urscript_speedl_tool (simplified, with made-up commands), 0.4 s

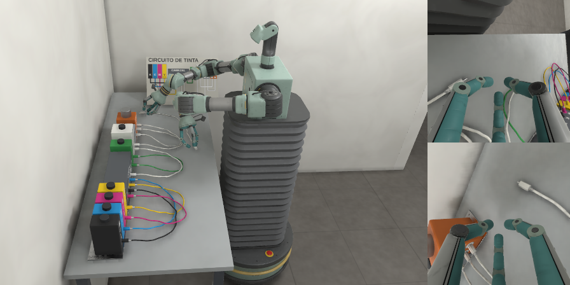R -339 1105 1941, -64 77 -8, 76 64 10, 23, tips 0 -20 146, 17 10 147, -17 10 147. L -60 1113 1619, 29 77 -58, 34 -64 -69, 24, tips 0 20 147, 17 -10 147, -17 -10 146. Base. Camera 1181, 3 56 83, 100 -4 0

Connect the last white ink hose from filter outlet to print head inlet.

right: speedl(in_tool([-0.011, -0.003, -0.002, 0.00, 0.01, -0.01]), a=5)
right: rq_move(213)
right: set_thumb([0.000, 0.000, 0.000])
right: set_index([0.000, 0.000, 0.000])
right: set_middle([0.000, 0.000, 0.000])
left: speedl(in_tool([-0.005, 0.007, 0.007, 0.01, 0.00, 0.01]), a=5)
left: rq_move(213)
left: set_thumb([0.000, 0.000, 0.000])
left: set_index([0.000, 0.000, 0.000])
left: set_middle([0.000, 0.000, 0.000])
set_base([-0.002, -0.054, 0.005])
